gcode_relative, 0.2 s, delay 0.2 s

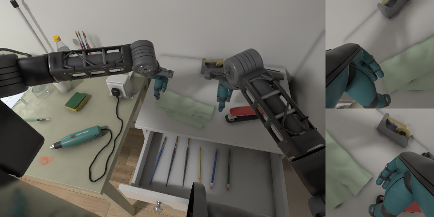R 523 -236 967, -27 1 -96, 96 1 -27, 40, tips 15 19 124, 21 75 125, 4 74 125, -12 75 121. L 537 -9 963, -21 4 -98, -97 12 21, 36, tips 15 -22 124, 21 -72 125, 4 -74 125, -13 -74 121. Base. Camera 70 -158 1523, 57 17 -80, 22 -97 -5

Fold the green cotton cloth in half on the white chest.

T1 G91 G1 X-2.0 Y-4.3 Z3.3 A0.0 B0.0 C0.0 S40.9
T2 G91 G1 X-3.6 Y-19.1 Z-16.4 A-0.2 B-2.7 C3.1 S32.1
T2 M100 (thumb) 0.9 -1.2 0.6
T2 M100 (index) 0.1 0.8 -1.7
T2 M100 (middle) 0.0 0.8 1.0
T2 M100 (ring) 0.0 1.0 0.0
